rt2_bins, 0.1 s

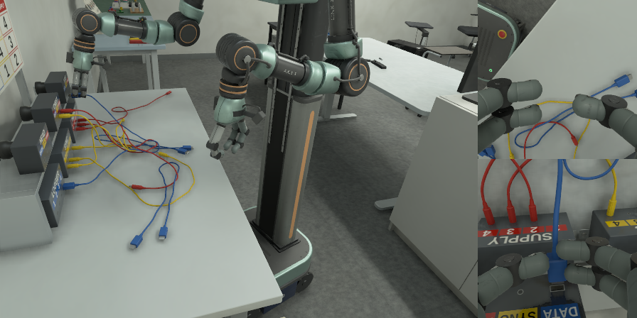R 559 -293 155, 27 2 -96, 26 96 9, 8, tips 0 -15 130, 12 7 131, -12 13 131. L 352 273 171, 8 -1 -100, 92 39 7, 24, tips 0 21 129, 12 -20 131, -12 -20 130. Base. Camera 715 838 580, -49 -69 -53, -83 56 5

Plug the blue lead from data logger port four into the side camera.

0 131 127 128 128 128 128 255 128 128 128 128 128 128 128 128 128 128 128 128 128 128 128 207 128 128 128 128 128 128 128 128 128 128 128 128
